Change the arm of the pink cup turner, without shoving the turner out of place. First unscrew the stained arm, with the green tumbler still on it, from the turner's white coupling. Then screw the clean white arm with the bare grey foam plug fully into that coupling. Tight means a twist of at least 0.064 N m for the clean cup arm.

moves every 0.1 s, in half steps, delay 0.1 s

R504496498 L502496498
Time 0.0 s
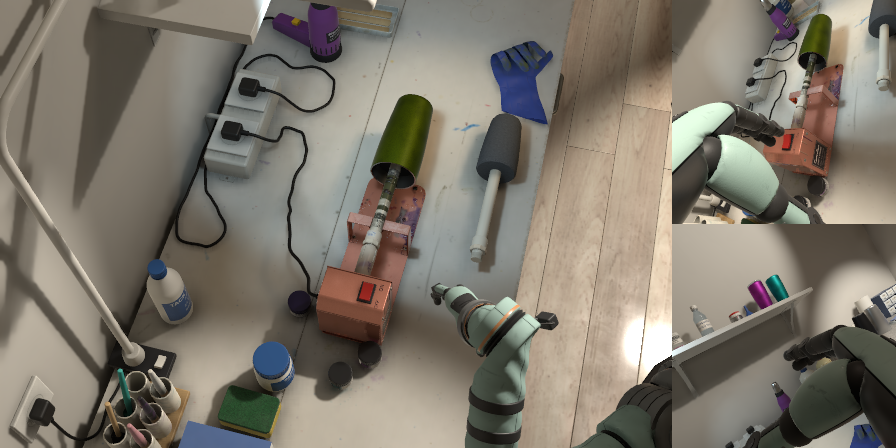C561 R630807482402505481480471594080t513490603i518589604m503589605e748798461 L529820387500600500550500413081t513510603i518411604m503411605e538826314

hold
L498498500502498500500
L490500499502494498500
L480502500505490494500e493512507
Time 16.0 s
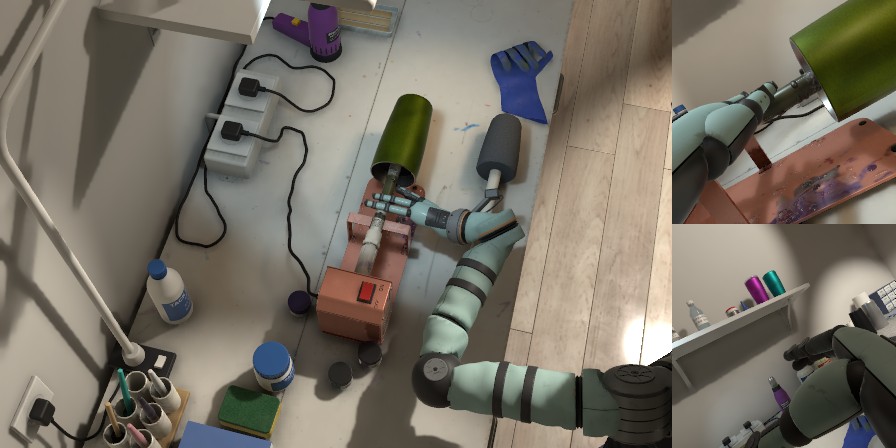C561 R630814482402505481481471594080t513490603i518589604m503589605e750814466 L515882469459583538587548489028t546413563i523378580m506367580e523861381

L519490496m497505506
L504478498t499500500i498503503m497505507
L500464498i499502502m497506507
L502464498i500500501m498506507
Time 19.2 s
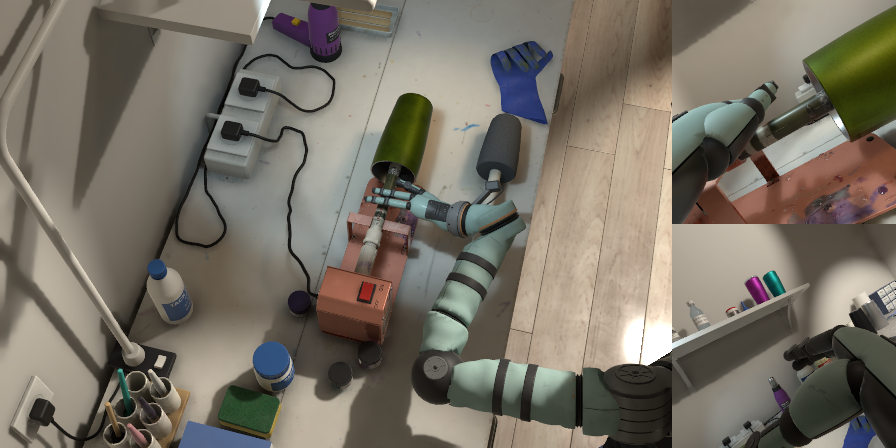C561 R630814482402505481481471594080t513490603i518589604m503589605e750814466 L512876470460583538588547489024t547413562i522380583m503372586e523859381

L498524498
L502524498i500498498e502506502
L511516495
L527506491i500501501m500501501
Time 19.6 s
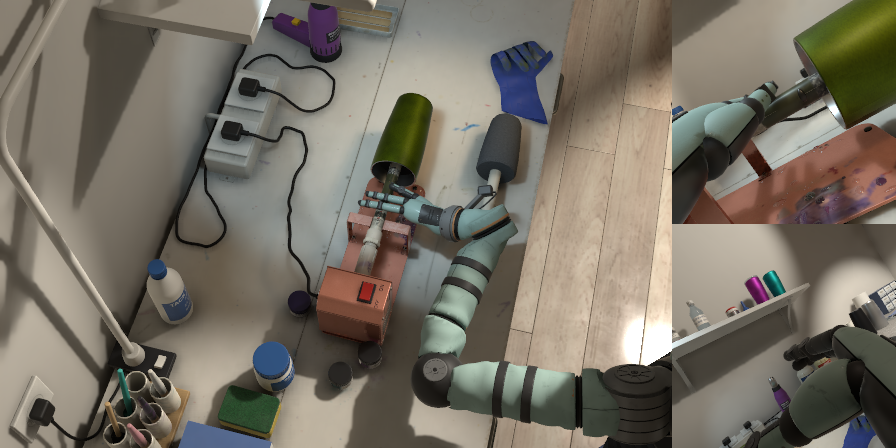C561 R630814482402505481481471594080t513490603i518589604m503589605e750814466 L511882471460583538587547489026t547413562i523378580m503371585e523861380

L537504490m500501502
L543504488i499502502m499503504
L535500490m498503505
L519490496i498503503m498505507
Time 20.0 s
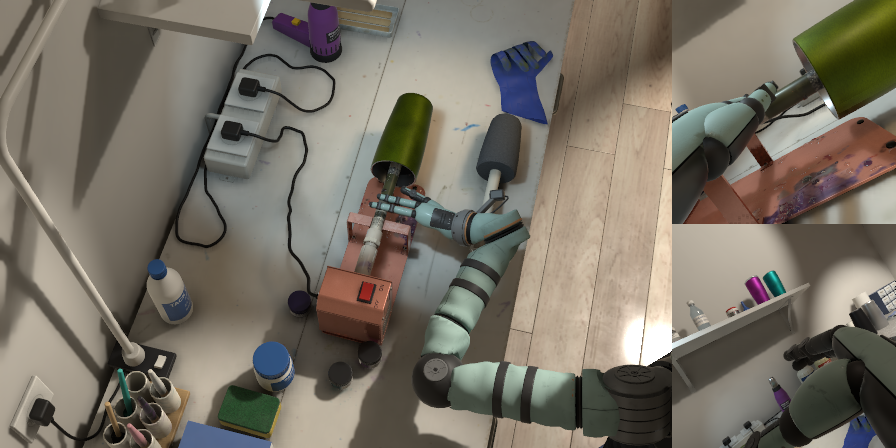C561 R630814482402505481481471594080t513490603i518589604m503589605e750814466 L517882468459583539587548489028t547413562i524377579m505367581e524863381

L504478498m497504506
L500466498i499502501
L498458496i500498497m499502502
L491456493m501499498e496476500
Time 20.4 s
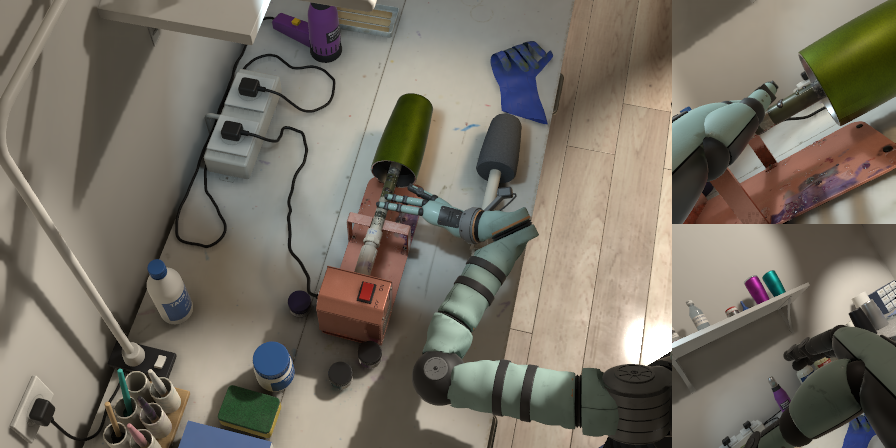C561 R630814482402505481481471594080t513490603i518589604m503589605e750814466 L519878468460583538587547489024t547413562i522382585m503371586e524862382

L483452490i501497497m501499498e493470491
L477446488e493470489
L479448490i501498497e495474489
L485462492i500498497
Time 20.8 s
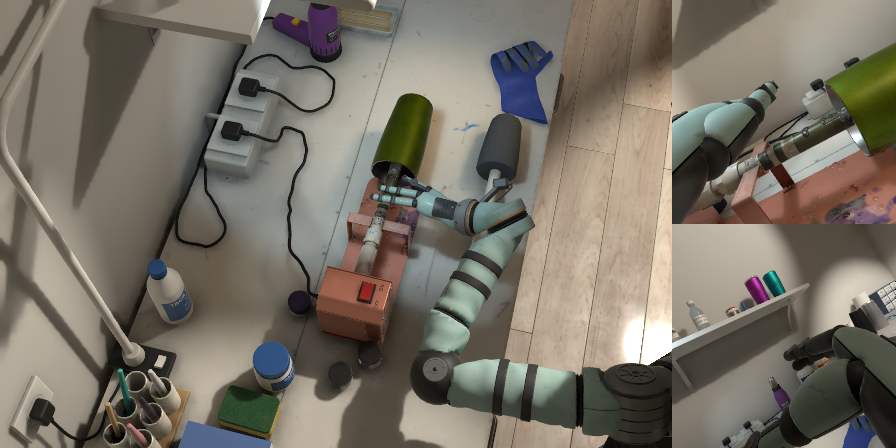C561 R630814482402505481481471594080t513490603i518589604m503589605e750814466 L515868466460583538587547489024t547413562i522380583m503373589e522856380

L493478493
L498492496
hold
hold
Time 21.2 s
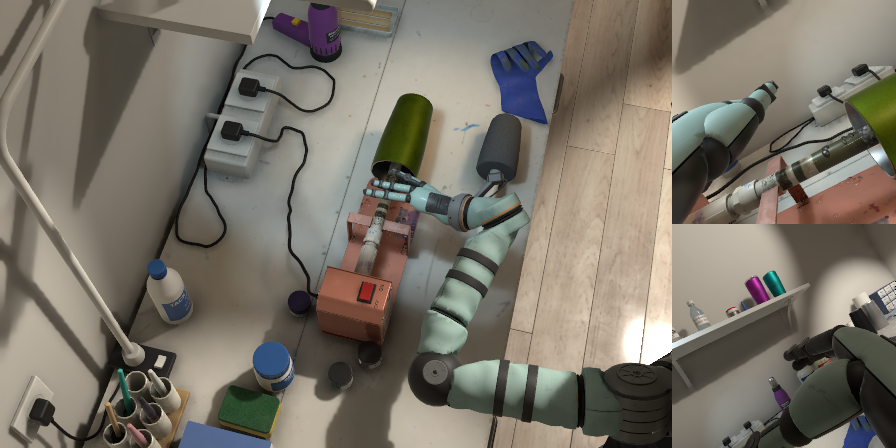C561 R630814482402505481481471594080t513490603i518589604m503589605e750814466 L513863466460583538587547489024t547413562i522381583m503373589e522853378

hold
Lt503501501i500498498
Lt520518508i499501500m500500499
Lt524546522i497504504m500506502
Lt506573531i496507505m500513503
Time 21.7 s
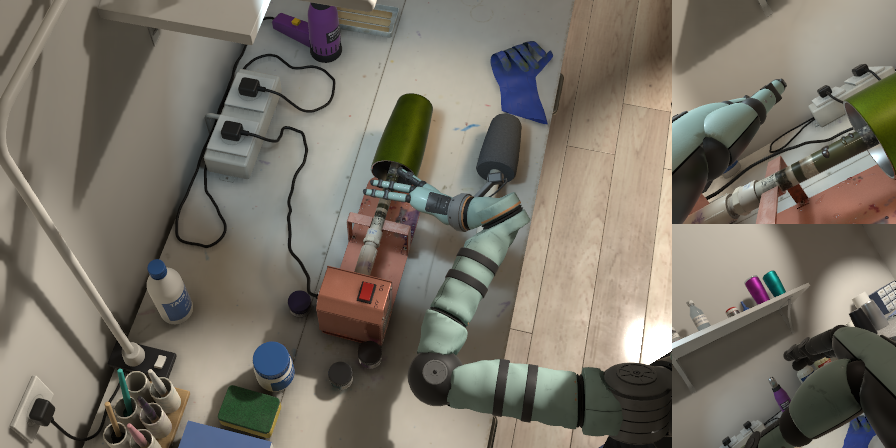C561 R630814482402505481481471594080t513490603i518589604m503589605e750814466 L513863466460583538587547489032t559422567i521381583m503374590e522853378

Lt469587526i497508506m500512501
Lt446573508m500508498
Lt456546496
Lt475524489i500501500
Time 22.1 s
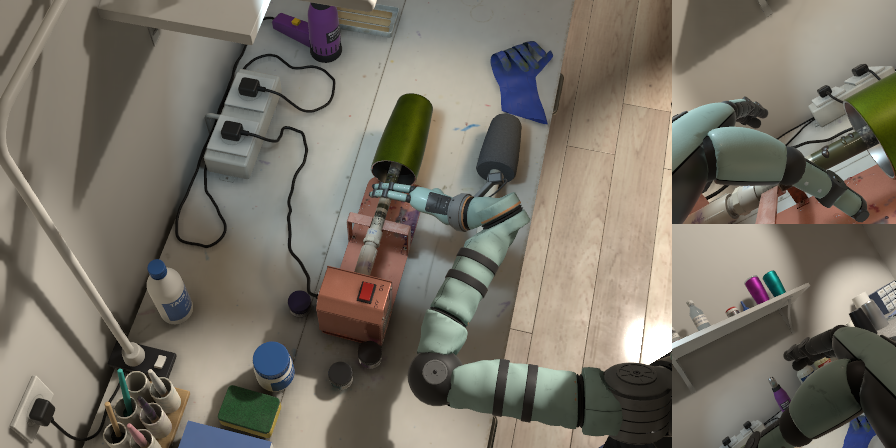C561 R630814482402505481481471594080t513490603i518589604m503589605e750814466 L513863466460583538587547489081t530516598i518389590m503389592e522853378

L500496498t490511493
Lt498505496
L502494500t497498501i500504503m500505503
L503490506494500499500t498491507i500510508m500510508
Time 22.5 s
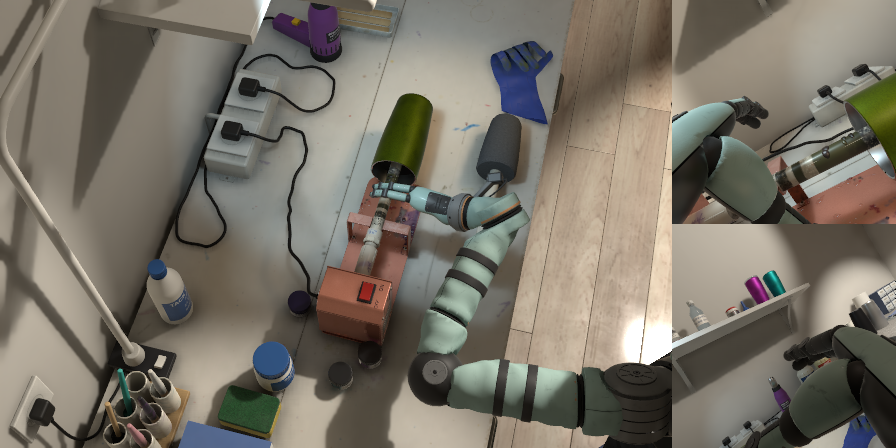C561 R630814482402505481481471594080t513490603i518589604m503589605e750814466 L513863466460583538587547489081t515531590i518390590m503389591e522853378

L504482519486500499500t498489508i500511509m500512509
L508468535478502500500t500491506i500505504m500505504
L511458549470502499500t500495503i500503502m500502501
L510456559466502495500t500496501i500507503m500504501
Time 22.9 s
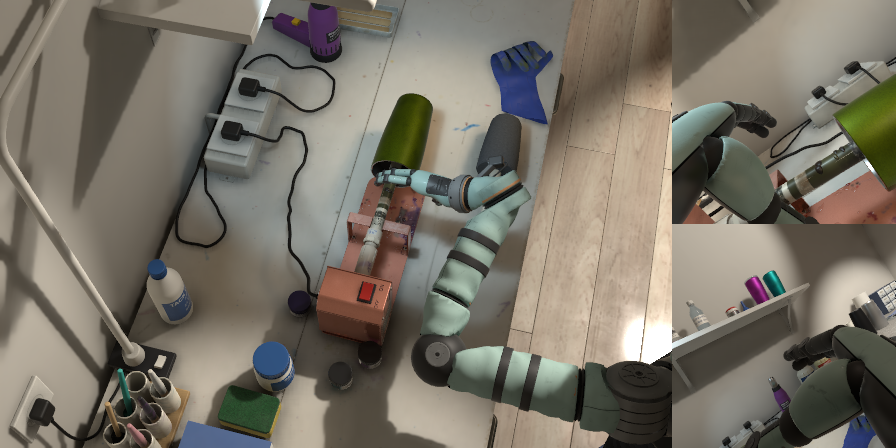C561 R630814482402505481481471594080t513490603i518589604m503589605e750814466 L514858471461588527588545482081t513520598i518400598m504400599e523852386

L509462569471502491500t500505497i500503502m500502502
L506474583480502484500t500501499
L499492590486502478500t500493503i500505502m500503501
L492520582492502477500t500501499i500499500m500501500
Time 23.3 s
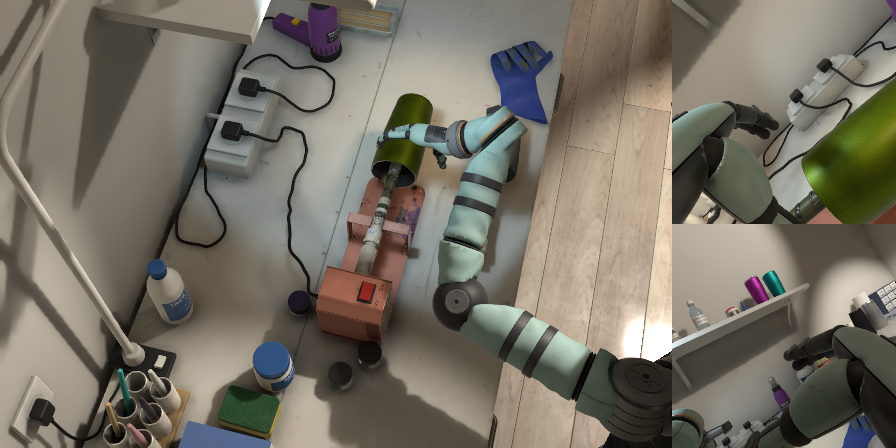C561 R630814482402505481481471594080t513490603i518589604m503589605e750814466 L515852488471595508591531473081t513520598i518403600m504402601e533846407

L486546561496502479500t500500501i500499500
L483562532499500488500t501502500i500497499
L483564508503500494500t501500500i500499499m500499500
L488554499t499500500
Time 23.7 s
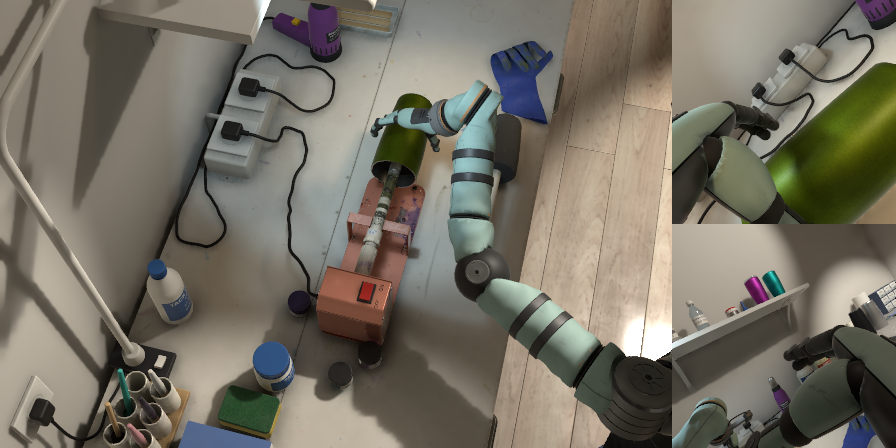C561 R630814482402505481481471594080t513490603i518589604m503589605e750814466 L513864500483599503595517472081t514519599i518403600m504403601e542845419

L492538497
L496522498t499500500
L498510498500500500500
L500502498
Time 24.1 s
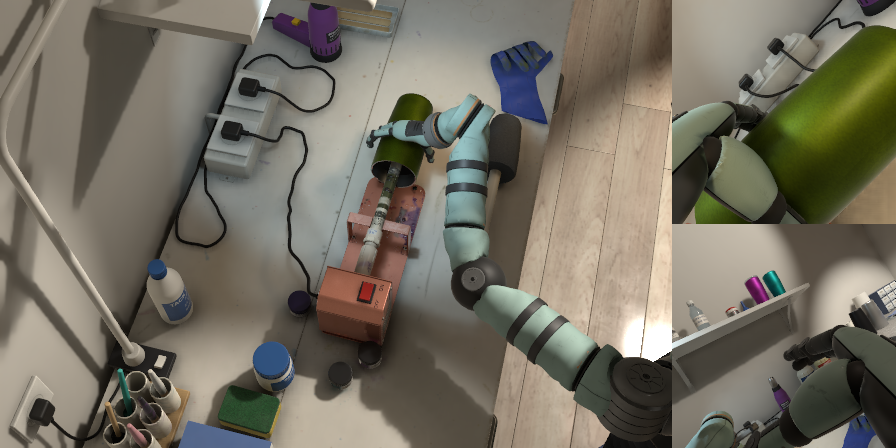C561 R630814482402505481481471594080t513490603i518589604m503589605e750814466 L511871500484599505594517472081t513519599i518403599m504402601e541850417

hold
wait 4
L501496494
hold
hold
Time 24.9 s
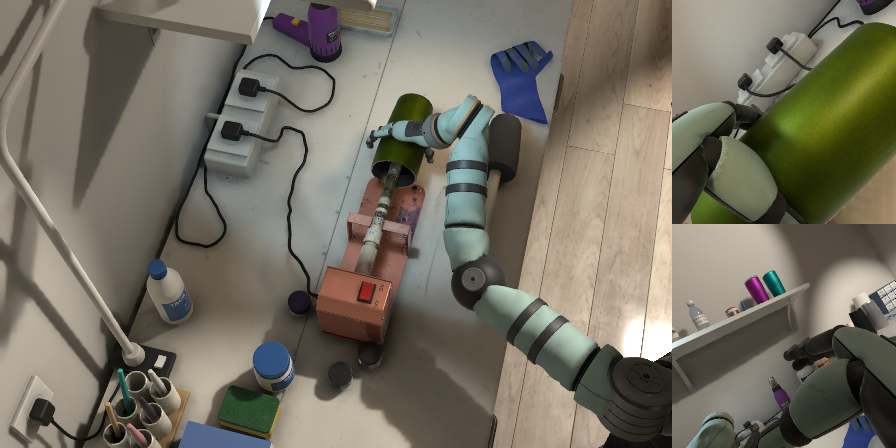C561 R630814482402505481481471594080t513490603i518589604m503589605e750814466 L511872500484599504594517472081t513519599i518403599m504402601e541850417

Lt500499500m500501500
Lt500495503i500504503m500505503
hold
Lt500496502i500506503m500505503
Lt500498500i500505502m500505502
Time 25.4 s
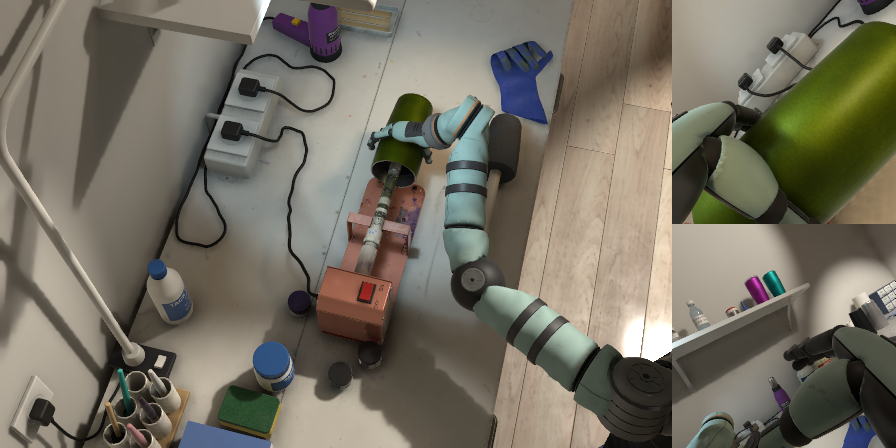C561 R630814482402505481481471594080t513490603i518589604m503589605e750814466 L511872500484599504594517472081t512516601i518405601m504406603e541850417

Li500502501m500505502
Lm500505501
L502496496t500501499m500504500
Lt500501500m500505500
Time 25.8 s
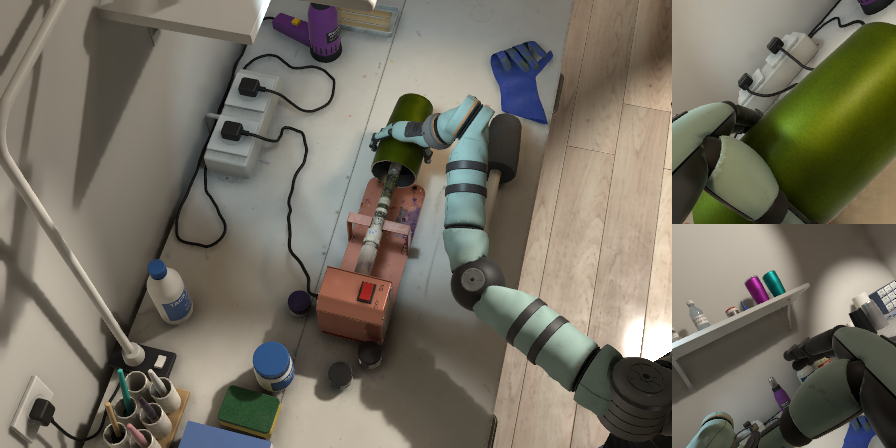C561 R630814482402505481481471594080t513490603i518589604m503589605e750814466 L511872500484599504594517472081t512514601i518406602m504412605e541850417

Lt500491503i499509503m500503501
Lt501472505i499520505m500510501
Lt502456501i499531504m500516500
Lt502456499i499531503m500519500
hold
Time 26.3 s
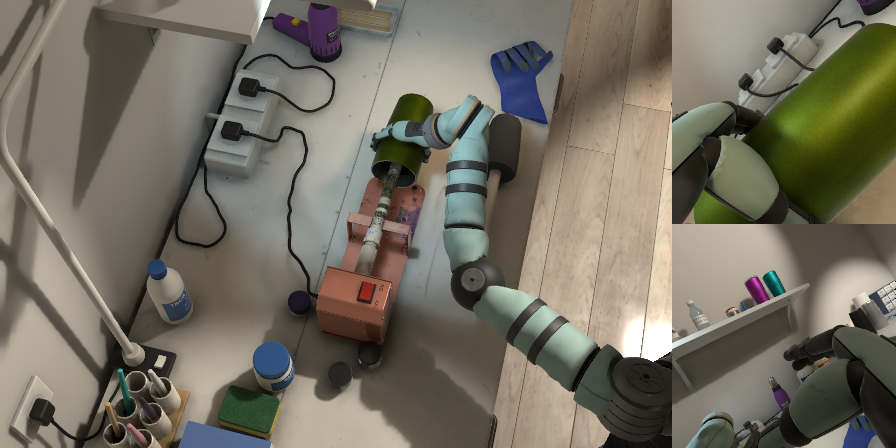C561 R630814482402505481481471594080t513490603i518589604m503589605e750814466 L511871500484599505594517472081t513508603i518413604m504414606e541850417

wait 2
Lt501459498m500520499
L500498498502500504500
L500498498503500510500e498500498
L502498496506500519500
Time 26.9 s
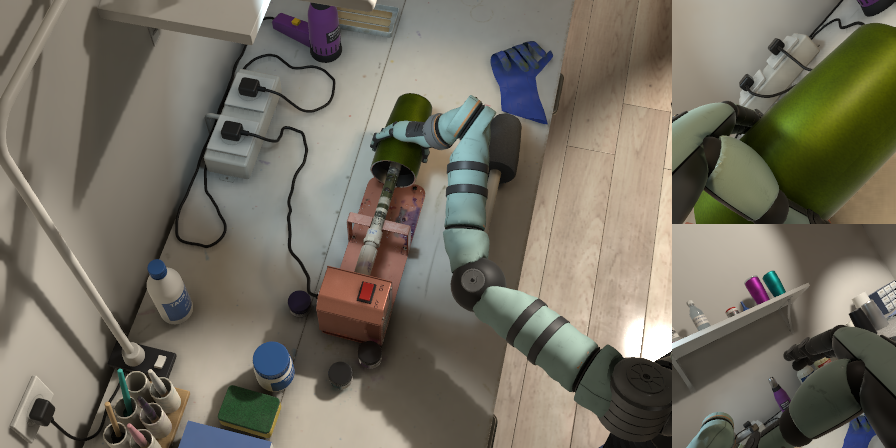C561 R630814482402505481481471594080t513490603i518589604m503589605e750814466 L511871500482598505594519472081t513507604i517410603m503412605e541851417

L502498496507500527500
L502498496509500531500
L502498496509500531500t500461498i500531504m500523500
L502498496509500529500
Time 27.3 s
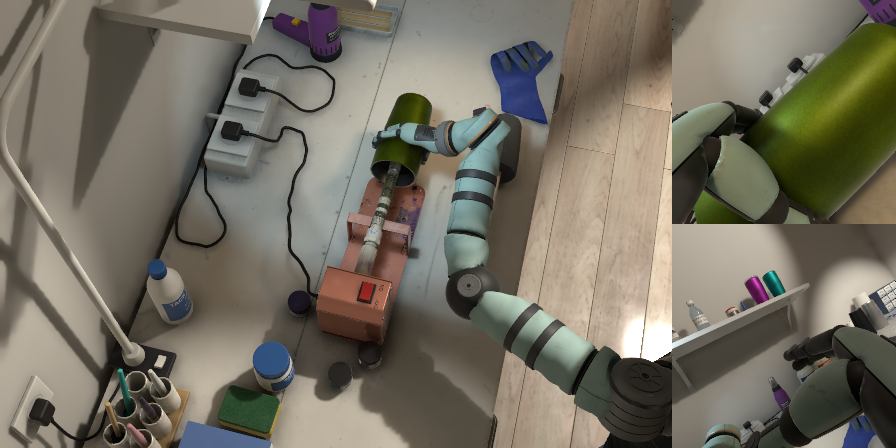C561 R630814482402505481481471594080t513490603i518589604m503589605e750814466 L511871500463592511588539474081t513506604i517410603m503412605e539853415

L502498496509500529500
L502498496507500525500
L500498498504500519500t499462498i500532504
L500496498503500512500
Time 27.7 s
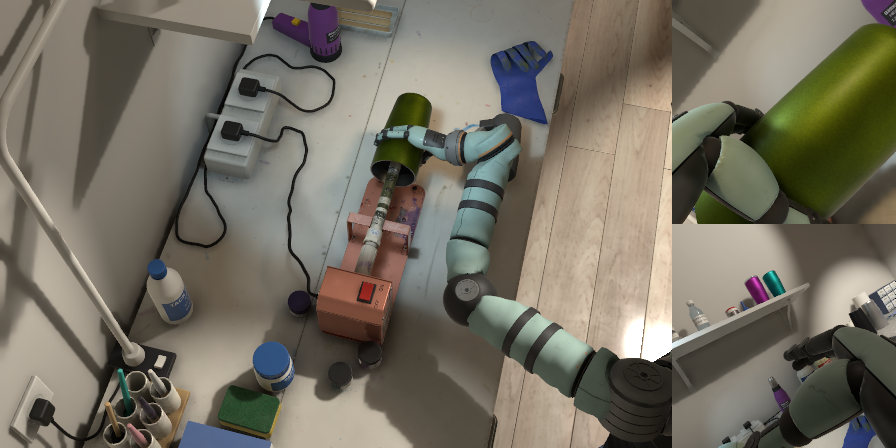C561 R630814482402505481481471594080t513490603i518589604m503589605e750814466 L511871500446582516579557476081t513506604i518410603m503412605e538856413

hold
hold
L500494496
L500492498500500502500
L500492498500500504500
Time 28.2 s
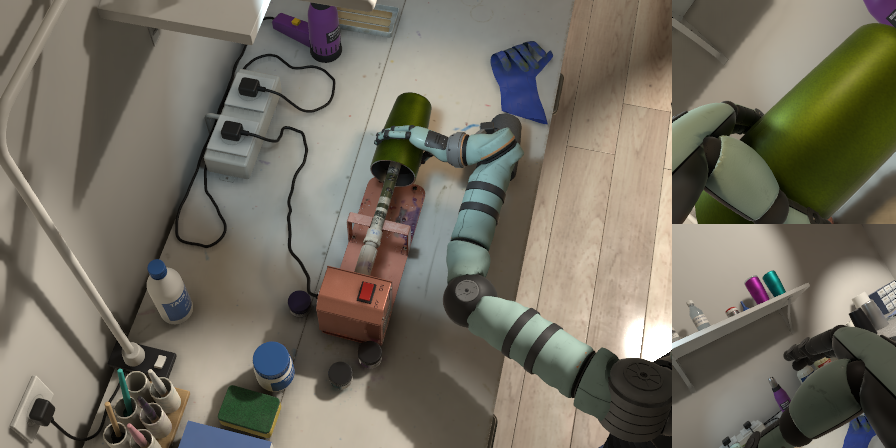C561 R630814482402505481481471594080t513490603i518589604m503589605e750814466 L511871500443580517577560477081t513506604i518410603m503412605e538856413

L502494500502500504500
L504494502t497462498i500533503m501523499
L504494502500502502500
hold
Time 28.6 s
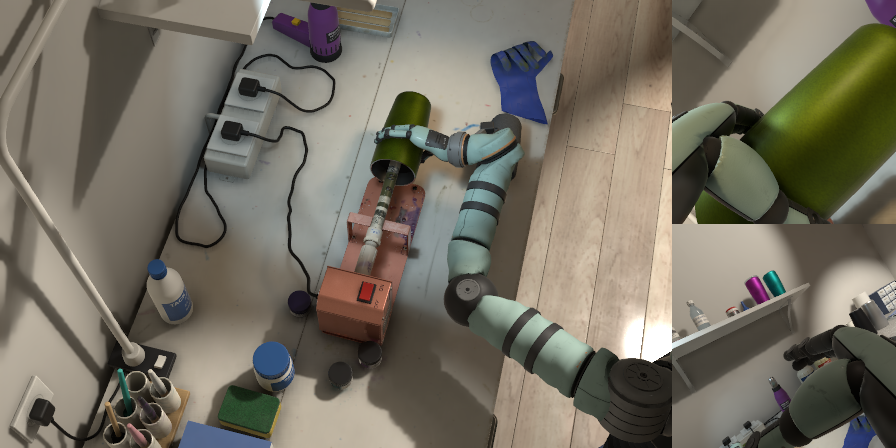C561 R630814482402505481481471594080t513490603i518589604m503589605e750814466 L511871500441579518576562478081t513506604i518410603m504412605e538857413

L502494498
hold
hold
L502486496502502498500
L502472496509502493500e496484498
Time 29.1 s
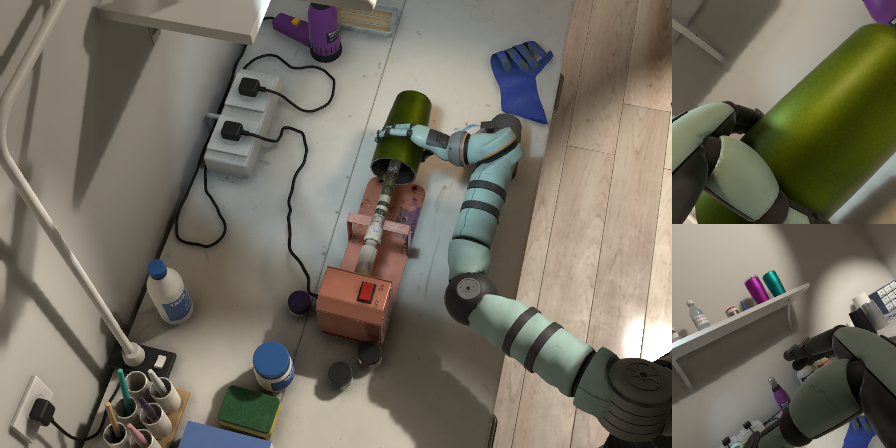C561 R630814482402505481481471594080t513490603i518589604m503589605e750814466 L511871501441578518575562478081t513506604i518410603m504412605e538857414

L501452492518502486500
L501432486526502481500
L498422482530502481500
L496424479532502485500t497463499m500524500
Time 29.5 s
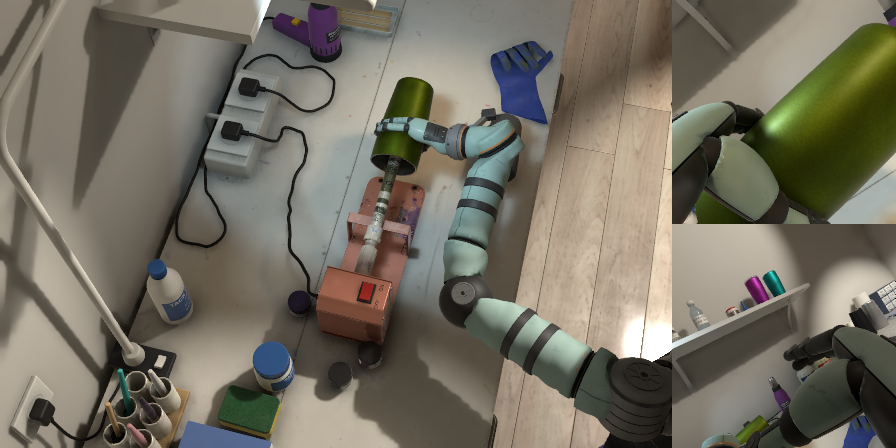C561 R630814482402505481481471594080t513490603i518589604m503589605e750814466 L511860500450581531582556487081t513506604i518410603m504412605e536853411

L496438481527502489500e484482478
L495454485519502492500
L500470498510502497500
L507482511
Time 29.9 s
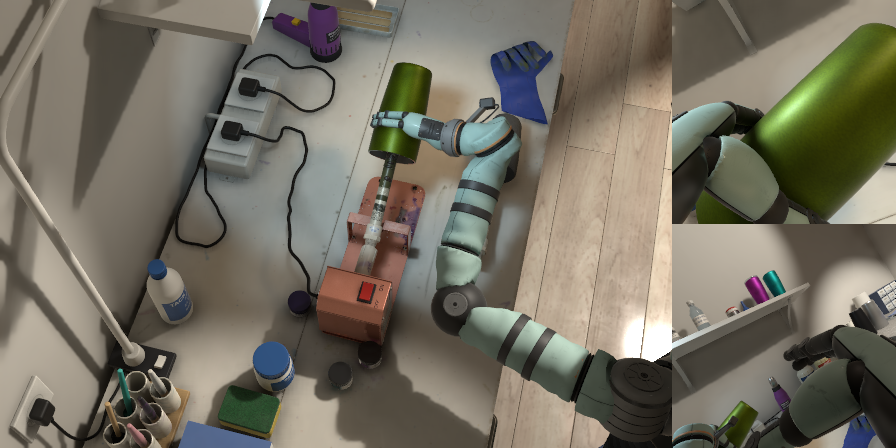C561 R630814482402505481481471594080t513490603i518589604m503589605e750814466 L510849497457578546587550496081t513507604i518411603m504412606e532850406

L509480515
L507476515496500502500
L511472525494500501500
L518476536490500503500t503464499m500525499
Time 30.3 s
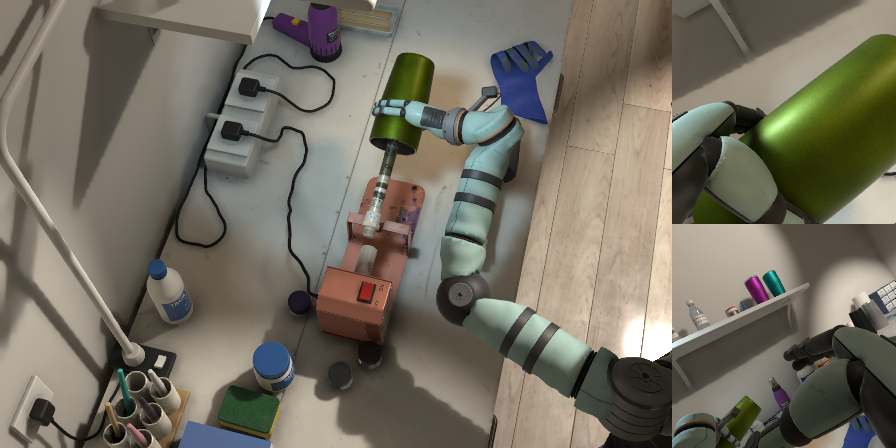C561 R630814482402505481481471594080t513490603i518589604m503589605e750814466 L512845502457578545586550495081t508506603i519411603m504411606e534848410

L524488543485500507500
L526502543481502506500
L521506532485502505500t504464499i497533503
L514500518494500503500
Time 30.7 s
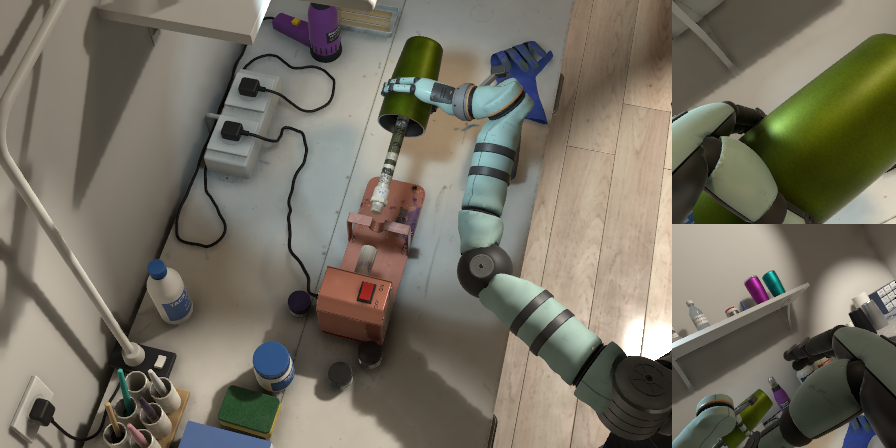C561 R630814482402505481481471594080t513490603i518589604m503589605e750814466 L516845511455582535585552488081t509506603i520411603m504411606e543844420

L508498505498500502500
Lt504464499
hold
hold
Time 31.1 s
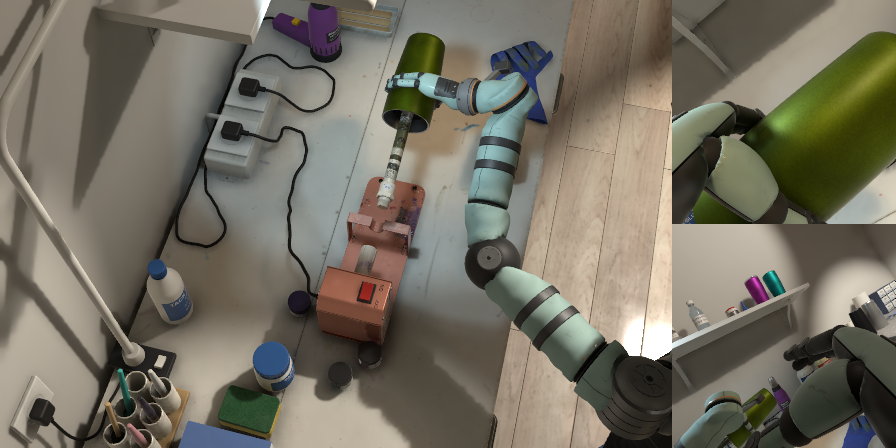C561 R630814482402505481481471594080t513490603i518589604m503589605e750814466 L517845513454582533584553487081t512507604i518411603m503412606e547843423

hold
L504496500500504500500
L505500507500510500500
L511506515498518502500
